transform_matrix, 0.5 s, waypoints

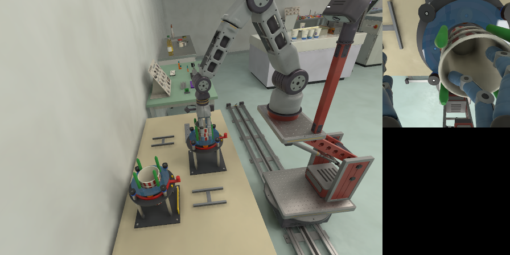R 682 82 259, 1 2 -100, 0 -100 -2, 126, tips 18 -85 141, 18 61 149, -18 10 147, -18 -87 140. Base. Camera 742 892 830, 1 -83 -56, -99 6 -11
matrix: 1.000 0.004 0.013 0.682 0.003 -1.000 0.015 0.082 0.013 -0.015 -1.000 0.259; gripper: 0.126; thumb: 0.018 -0.085 0.141; index: 0.018 0.061 0.149; middle: -0.018 0.010 0.147; ring: -0.018 -0.087 0.140
base: 0.000 0.000 0.000

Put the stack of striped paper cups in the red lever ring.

matrix: 1.000 0.002 0.007 0.683 0.002 -1.000 0.005 0.082 0.007 -0.005 -1.000 0.245; index: 0.018 0.067 0.147; middle: -0.018 0.006 0.145
